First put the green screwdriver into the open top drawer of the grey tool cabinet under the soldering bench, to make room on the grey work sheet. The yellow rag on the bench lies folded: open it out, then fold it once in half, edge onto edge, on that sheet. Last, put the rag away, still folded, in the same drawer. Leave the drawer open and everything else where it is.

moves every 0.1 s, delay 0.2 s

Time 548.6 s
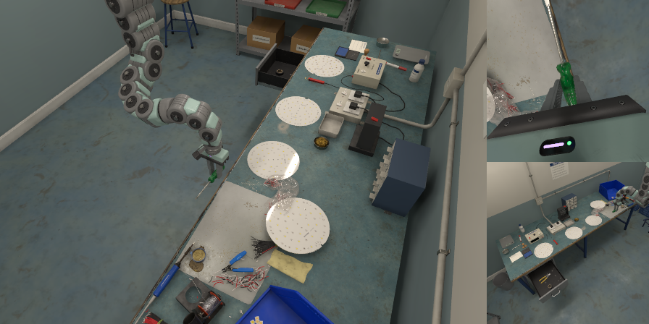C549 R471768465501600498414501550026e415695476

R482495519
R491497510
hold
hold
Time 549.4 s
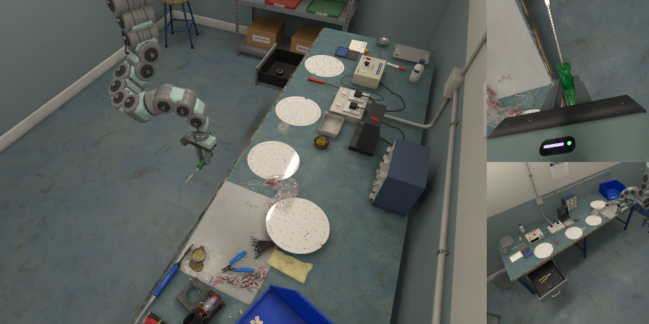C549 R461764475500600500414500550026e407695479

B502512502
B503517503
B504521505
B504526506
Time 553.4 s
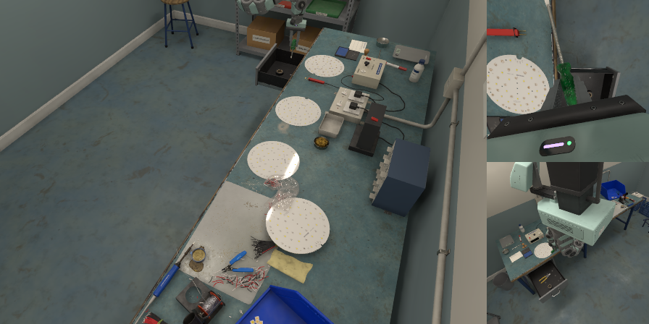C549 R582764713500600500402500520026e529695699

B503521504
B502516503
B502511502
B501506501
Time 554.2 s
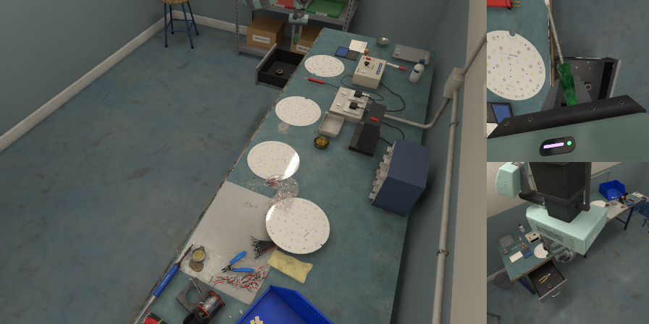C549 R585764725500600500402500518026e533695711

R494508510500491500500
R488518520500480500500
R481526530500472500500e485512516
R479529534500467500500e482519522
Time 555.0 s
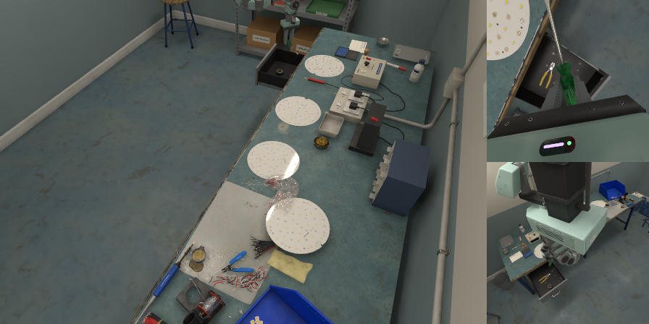C549 R573782744500600499411500454026e524704722

R486543524500476500500e492524514
R490547517500487499500
R494550509500495499500
R499551503
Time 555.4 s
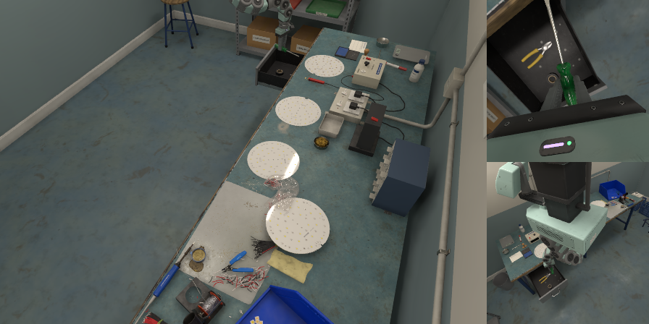C549 R567801756499600500434499425026e521715729

R501551501
R500551500
R500551500e506524510
R501548501
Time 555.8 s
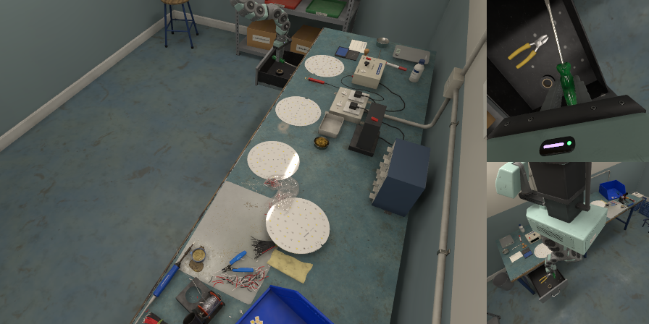C549 R566825757499600500435500424026e522727733

R501537501
R500526501
R500513500
R501503500500500500500
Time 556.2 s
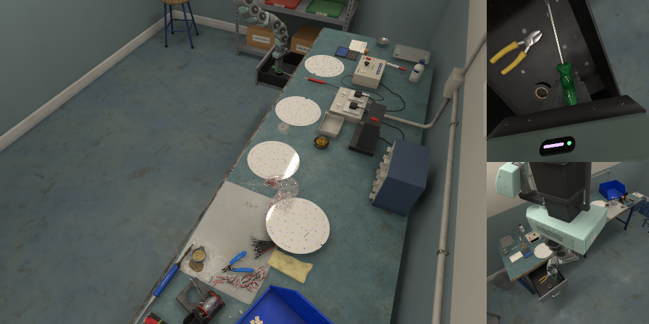C549 R565842757500600500435500424026e525735738

hold
hold
R501500501
hold
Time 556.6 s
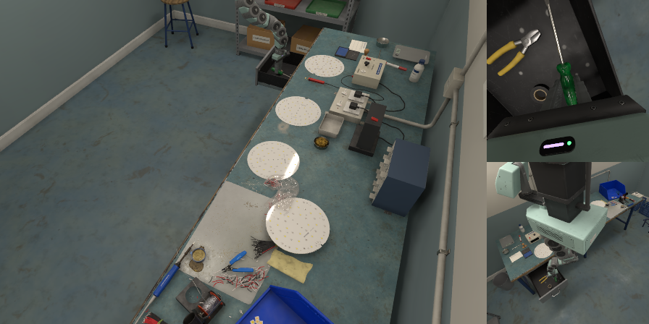C549 R566843757500600500435500424026e526735738

R501506501
R500516500
R500524500
R499527499
R499524499
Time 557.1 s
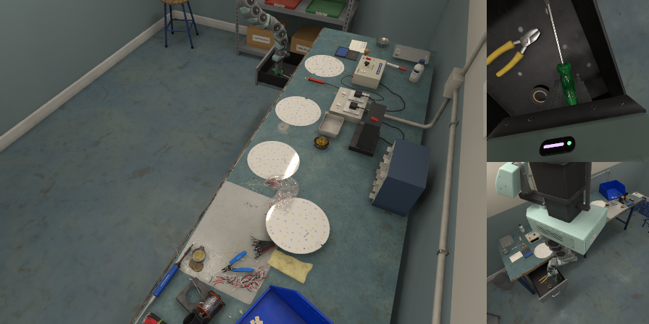C549 R566848757500600500435500424026e528738742

R501519501
R500515500
R499514498
R500509500
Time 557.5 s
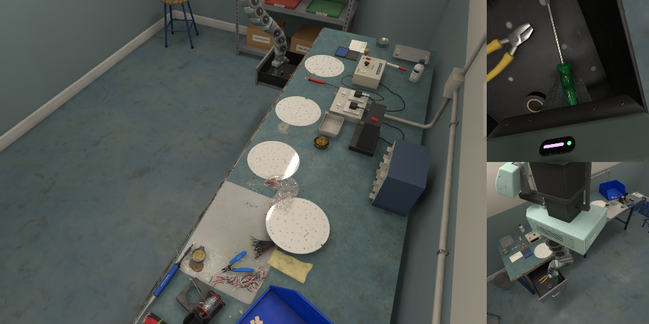C549 R566858757500600500435500424026e532742747

R500504500
hold
hold
hold
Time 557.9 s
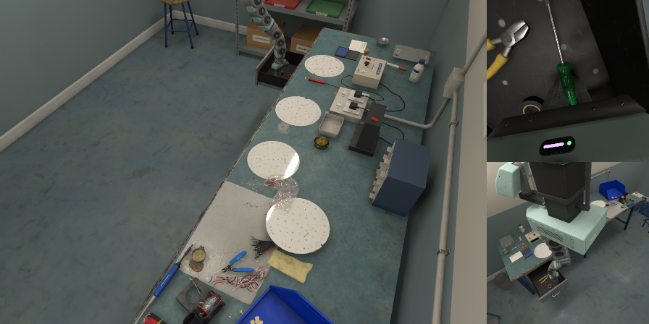C549 R566862757500600500435500424026e534743749

R500500500500500500516
hold
hold
hold
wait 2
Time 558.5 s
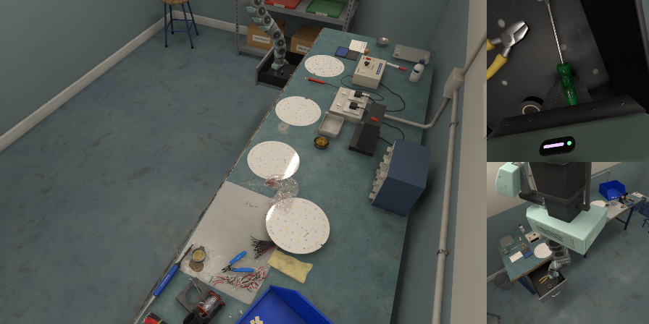C549 R566862757500600500435500424036e534743749

R500493500
R500479500
R500467499500497500500e485486476
R501460500501492500500e488481473
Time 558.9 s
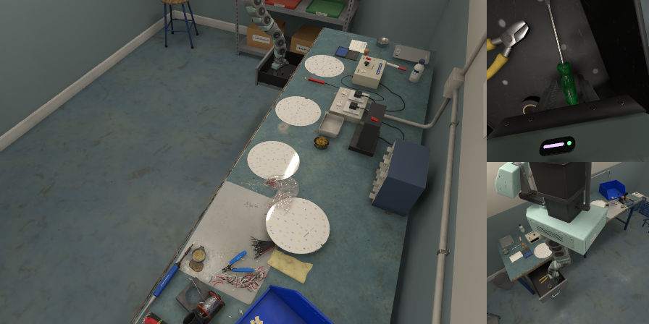C549 R566859757500600500435500424042e531742746

R501456499501482500500e493477471
R500453499500469501500e501471468
R501450499500461501500e510465468
R501449499500459501500e516459470
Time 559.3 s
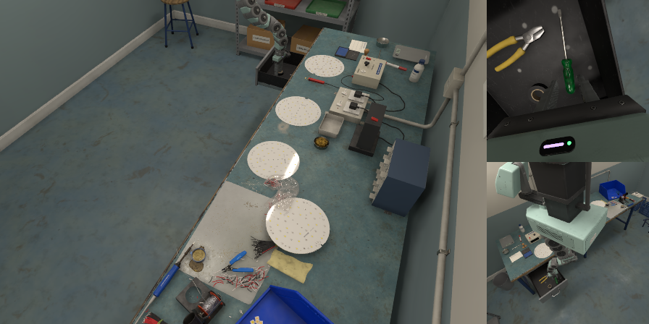C549 R566841757501600500451500413042e527731734

R503449500500459501500e519455476
R504450500500460502500e512460485
R508450500500461502485e503468494
R514450499501461501500e500474497
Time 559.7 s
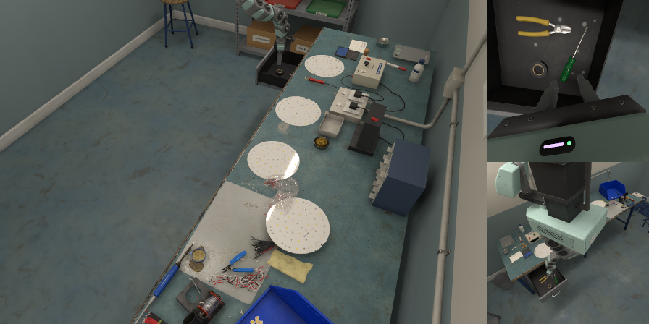C549 R567818757501600500510499400042e532713723

R519451496500460501500e502481500
R523453495500460501500e505489502
R528454495500461501500e511494503
R530455494499462500500e517496504
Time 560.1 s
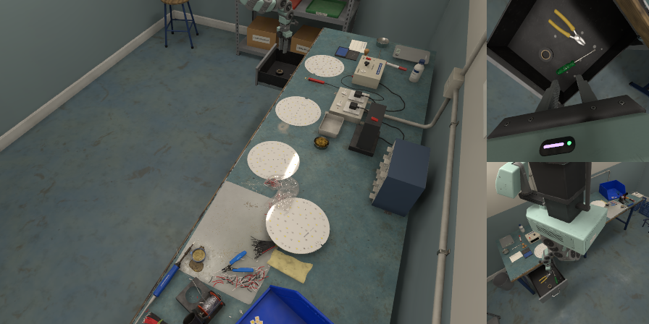C549 R573796757501600500563500423029e532704723

R530456494499464500500e524493501
R530457494500465501500e532484495
R527462495500469501500
R520470496499476501500
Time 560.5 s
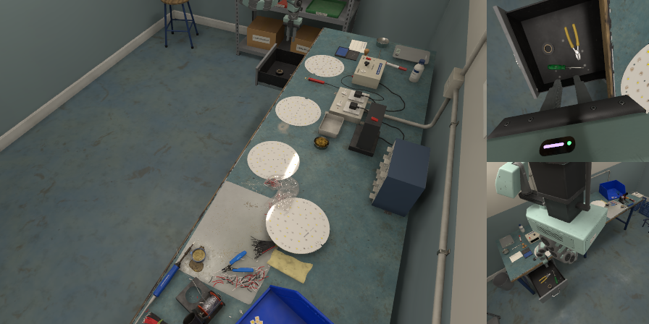C549 R585777755501600501595499467027e541700723

R513481498499485500500
R506492498499493500500
hold
hold
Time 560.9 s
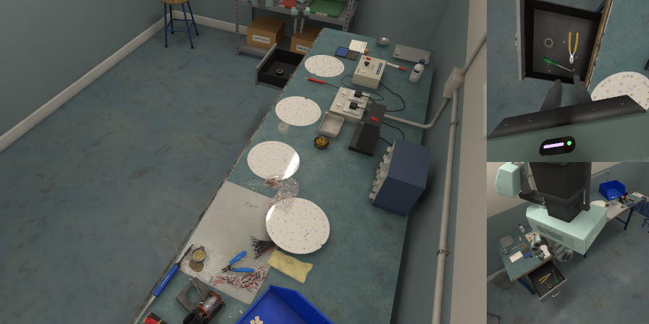C549 R592766753501600500600499497027e548695721

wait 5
B500499500
B500496499
B501493498
B501489497
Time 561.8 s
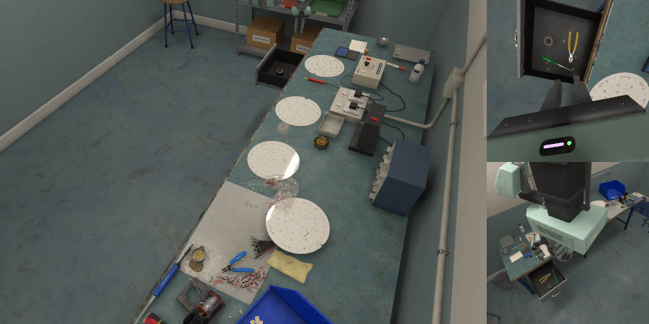C549 R592766753500600500600500498027e548695720

B502484496
R500500499 B502480495
B502476494
B502473493
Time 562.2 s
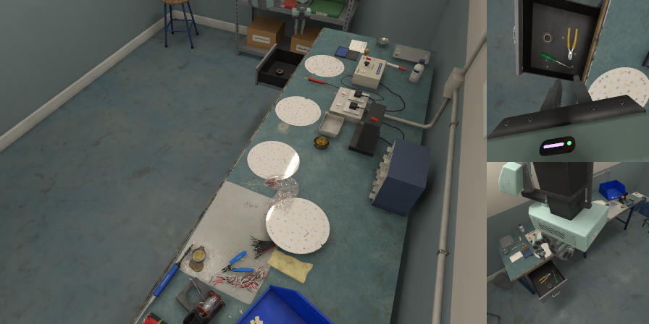C549 R592766746500600500600500497027e548695713

B503469493
B504465492
B504462490
B504459489
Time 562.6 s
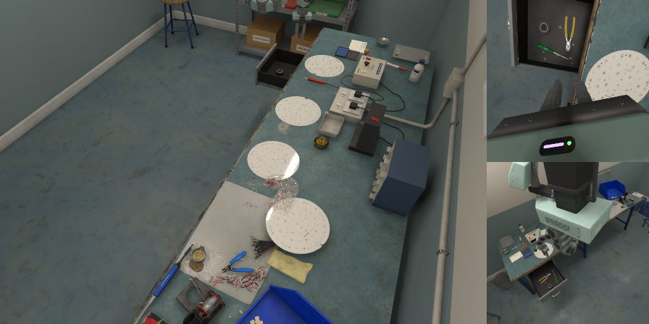C549 R592766731500600500600500495027e546695698

B504455489
B504452488
B504449487
B505446487
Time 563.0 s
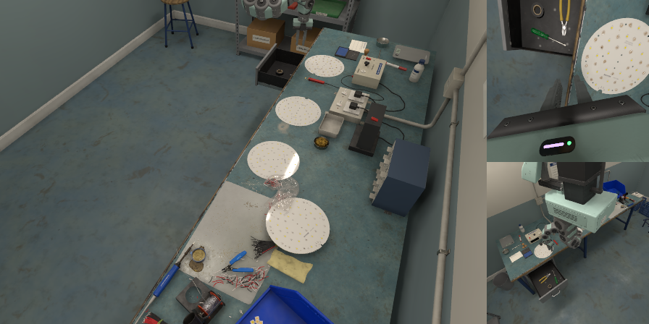C549 R590766708500600500600500492027e543695676

B505443486
B505441485
B506439485
B506437484
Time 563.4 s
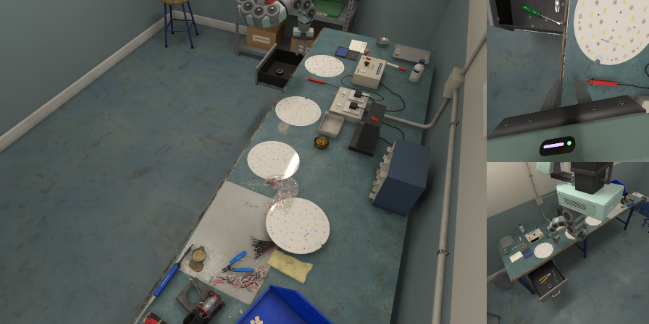C549 R587766679500600500599500487027e539695648

B506434483
B506432483
B506431483
B506430483
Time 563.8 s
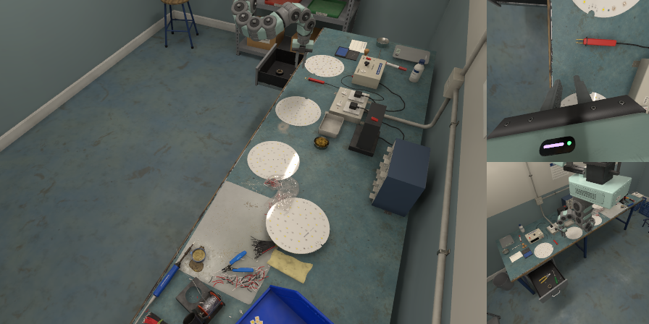C549 R581766645500600500598500482027e532695616

B506429482
B506428482
B506427482
B506427482
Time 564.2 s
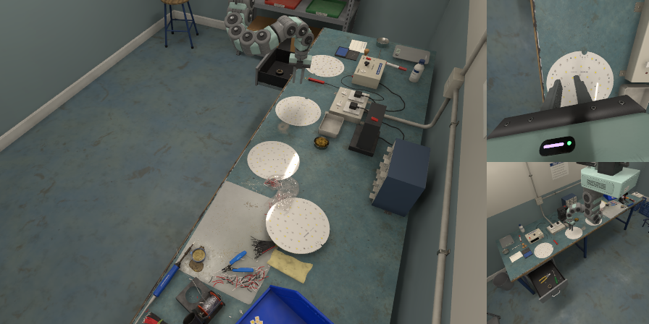C549 R573766608500600500597500477027e522695582

B506427482
B507427482
B507427481
B506427481
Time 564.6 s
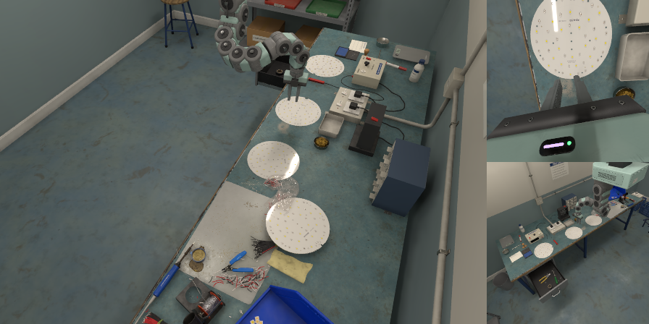C549 R563766570500600500596500471027e510695547

B506427482
B506429483
B506430483
B506431483
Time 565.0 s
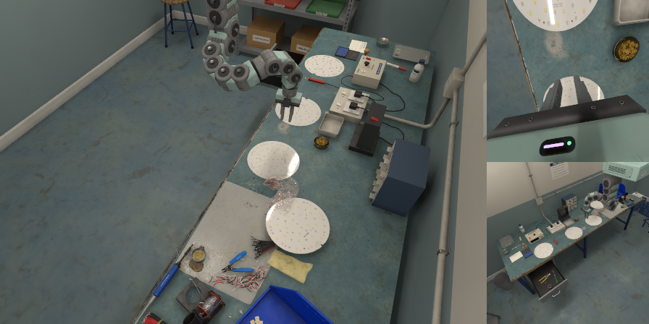C549 R551766533500600500594500466027e497695513

B506433483
B506435483
B505437484
B505439485
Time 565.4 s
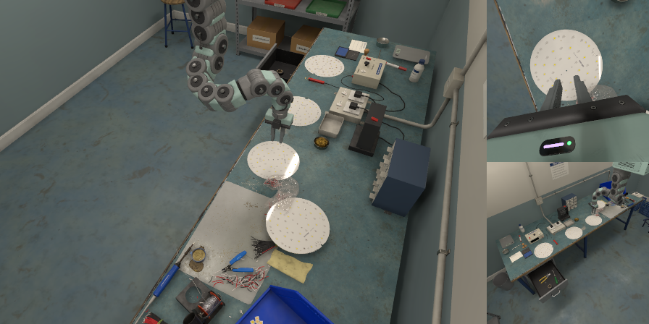C549 R537766499500600500592500461027e482695483

B505441485
B505443486
B505446487
B505449487
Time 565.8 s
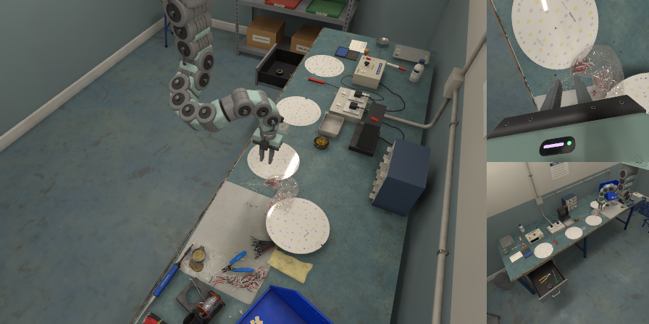C549 R523766470500600500590500457027e468695456

B505452488
B504456489
B504459490
B504462491
